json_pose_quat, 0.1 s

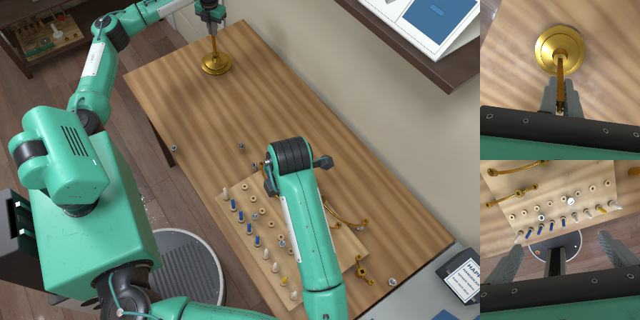R 482 -138 337, 0 0 -100, 0 -100 0, 110. L 604 654 181, -1 0 -100, 59 -81 -1, 10. Base. Camera 276 -408 1146, 17 45 -88, 91 -41 -3
{"right": {"position": [0.482, -0.138, 0.337], "rotation": [0.002, 1.000, 0.000, -0.002], "gripper": 0.110}, "left": {"position": [0.604, 0.654, 0.181], "rotation": [0.003, -0.951, -0.310, 0.003], "gripper": 0.010}, "base": [0.000, 0.000, 0.000]}

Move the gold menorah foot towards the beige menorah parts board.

{"right": {"position": [0.481, -0.140, 0.338], "rotation": [0.000, 1.000, 0.000, 0.000]}, "left": {"position": [0.585, 0.615, 0.194], "rotation": [-0.001, -0.948, -0.318, 0.001], "gripper": 0.000}}
